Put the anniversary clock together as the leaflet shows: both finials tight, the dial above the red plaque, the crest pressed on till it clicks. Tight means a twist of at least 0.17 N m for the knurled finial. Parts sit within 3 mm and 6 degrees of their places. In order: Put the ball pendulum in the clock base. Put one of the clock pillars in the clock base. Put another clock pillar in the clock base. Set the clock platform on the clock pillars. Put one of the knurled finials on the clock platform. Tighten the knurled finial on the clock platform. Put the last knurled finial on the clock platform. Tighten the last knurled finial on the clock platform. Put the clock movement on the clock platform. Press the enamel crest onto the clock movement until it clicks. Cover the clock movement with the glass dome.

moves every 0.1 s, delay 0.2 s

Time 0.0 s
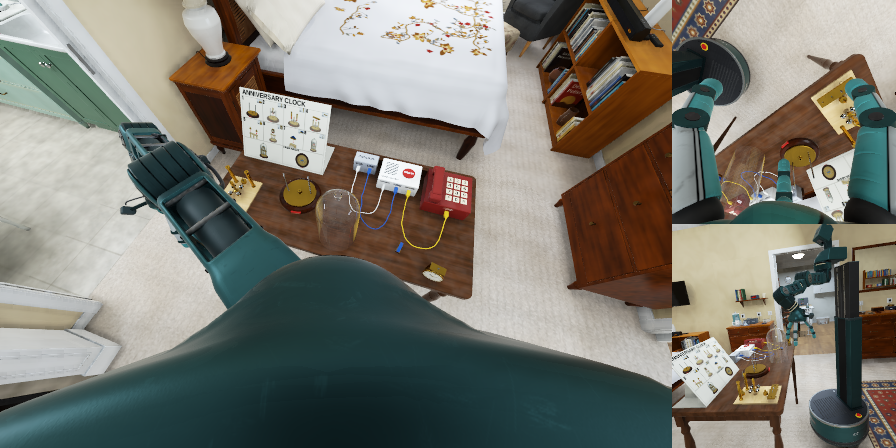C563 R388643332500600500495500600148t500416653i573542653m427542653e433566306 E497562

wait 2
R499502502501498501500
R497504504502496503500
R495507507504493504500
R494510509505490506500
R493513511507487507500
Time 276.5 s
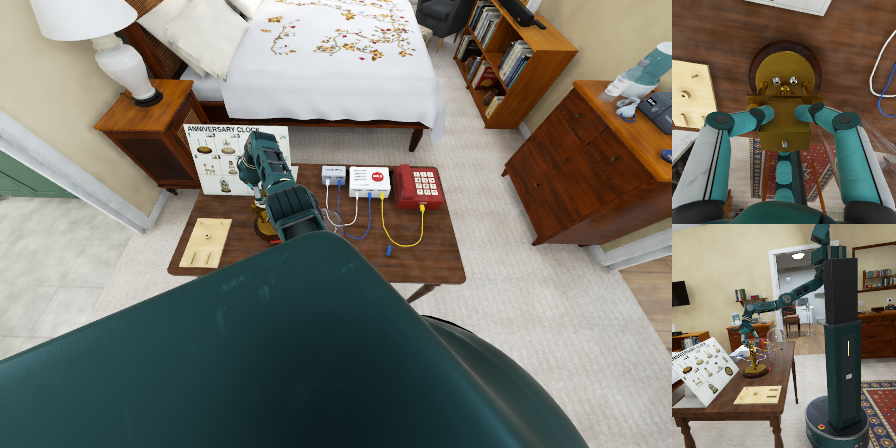C560 R430659375500600495592498460036t500478651i520512651m472516652e473591311 E564560

R500501499t499506498i491503498m518486492
Rt499506498i491503498m518486492
Rt499506498i491503498m518486492
Rt499506498i491503498m518486492
Rt499506498i491503498m518486492
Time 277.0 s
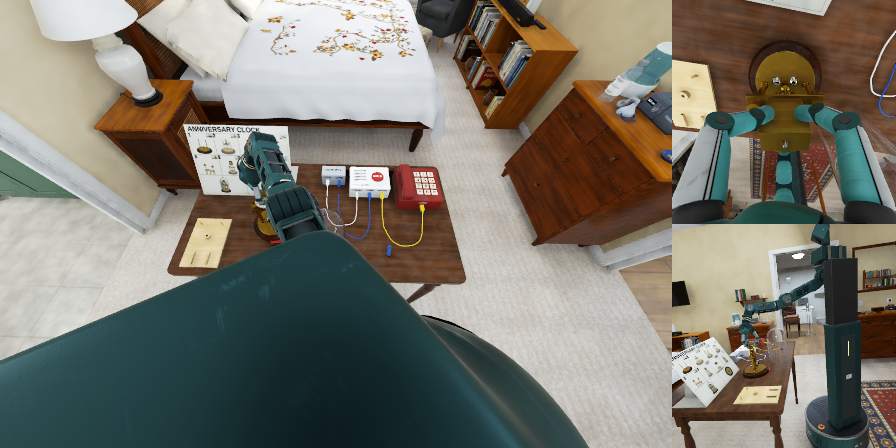C560 R430659375500600496592498460036t500478651i520512651m472516652e473591311 E564560

Rt499506497i491503497m518486491
R500501500t499503499i495501499m510492497
Rt500501500i499500500m501499500
R500496500t500499500i501501500m499500500
R500488499t500498500i502501500m499500500
R500480499t500497500i502501500m499500499
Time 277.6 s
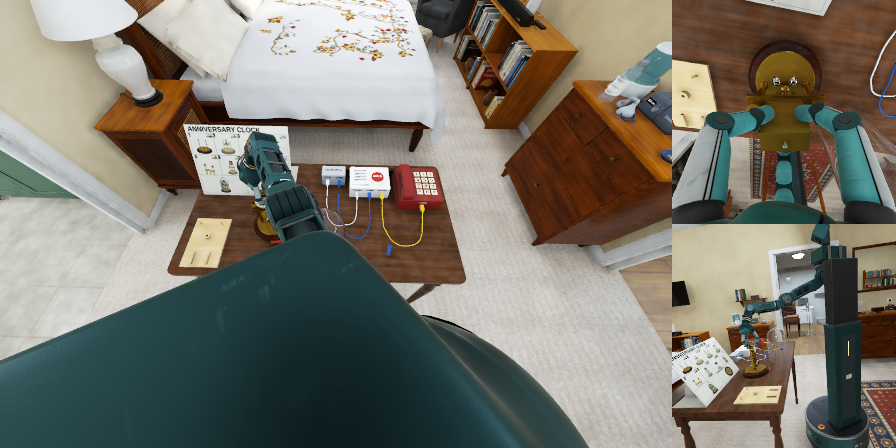C560 R430659375500600496592498460037t500477652i520512651m470517653e473591311 E564560

R501475498t500497500i503501500m499501499
R501476499t500488500i509505500m494504499
R501484500t500483501i514508501m489506500
R500491501t500482501i516509501m488507500
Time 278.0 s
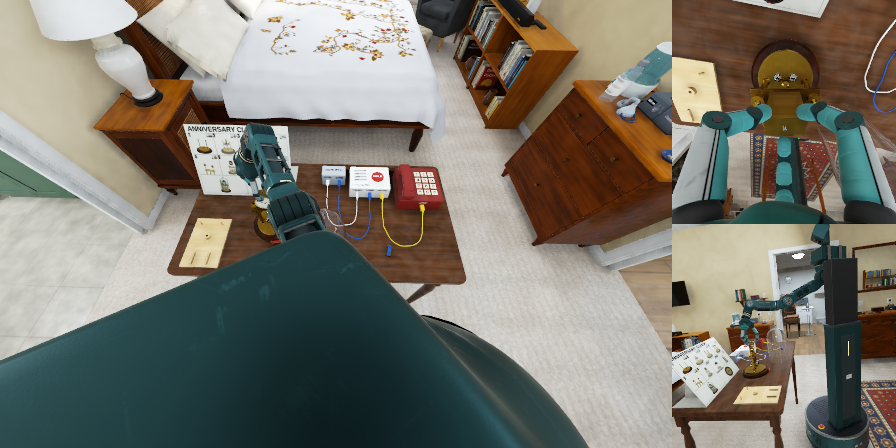C560 R430651375500600496592498461043t500474652i523513651m469518652e473594310 E564560

R500496502m492504501
R500498501m498501500
R500499500m501499500
Rm503498500
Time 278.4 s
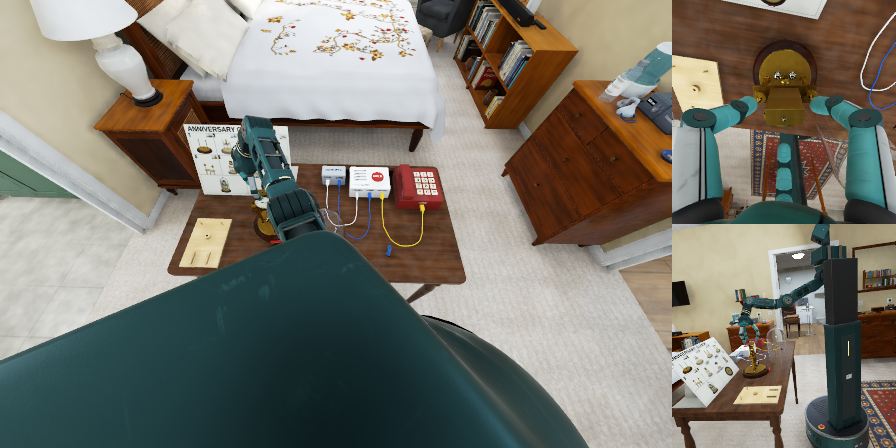C560 R430648375500600495592498460076t500455653i539522652m457525653e473593310 E564560

hold
hold
hold
hold
hold
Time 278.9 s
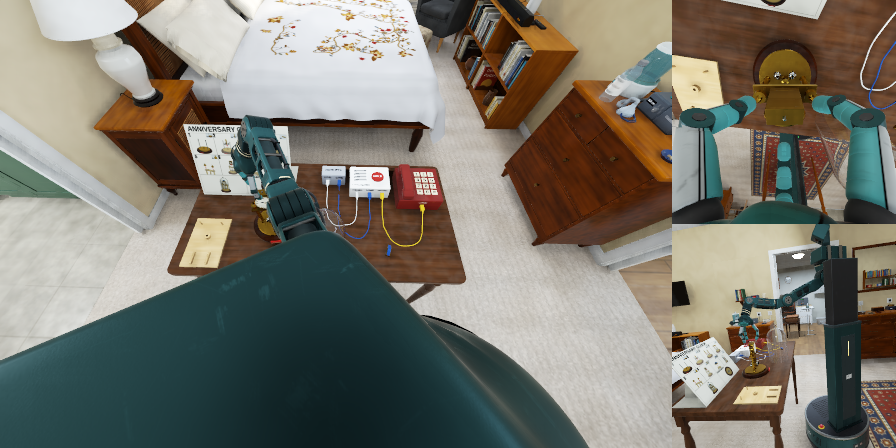C560 R430648375500600495592498461076t500454653i540523652m460523653e473593311 E564560

R500500500
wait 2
R500488500
R500474499
R500458499
